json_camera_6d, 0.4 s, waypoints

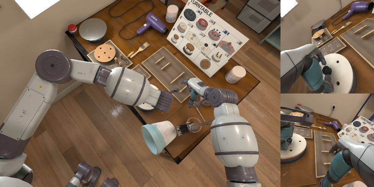R 261 0 877, -16 37 91, -21 -92 34, 85, tips 21 -14 152, 21 130 153, 9 54 93. L 40 15 929, 2 34 94, 67 69 -26, 23, tips 24 -28 133, 25 -88 135, 9 -55 93. Base. Camera 1695, -1 -34 -94
{"right": {"position": [0.261, 0.000, 0.877], "rotation": [-0.965, 0.140, -0.222, -0.211, -0.917, 0.338], "gripper": 0.085, "thumb": [0.021, -0.014, 0.152], "index": [0.021, 0.130, 0.153], "middle": [0.009, 0.054, 0.093]}, "left": {"position": [0.040, 0.015, 0.929], "rotation": [0.739, -0.636, 0.220, 0.673, 0.691, -0.263], "gripper": 0.023, "thumb": [0.024, -0.028, 0.133], "index": [0.025, -0.088, 0.135], "middle": [0.009, -0.055, 0.093]}, "base": [0.000, 0.000, 0.000]}

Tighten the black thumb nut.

{"right": {"position": [0.261, 0.000, 0.877], "rotation": [-0.965, 0.140, -0.221, -0.211, -0.917, 0.337], "gripper": 0.085, "thumb": [0.022, -0.013, 0.152], "index": [0.021, 0.130, 0.153], "middle": [0.009, 0.054, 0.093]}, "left": {"position": [0.040, 0.015, 0.929], "rotation": [0.742, -0.632, 0.223, 0.670, 0.695, -0.261], "gripper": 0.016, "thumb": [0.024, -0.033, 0.133], "index": [0.025, -0.083, 0.135], "middle": [0.009, -0.054, 0.092]}, "base": [0.000, 0.000, 0.000]}
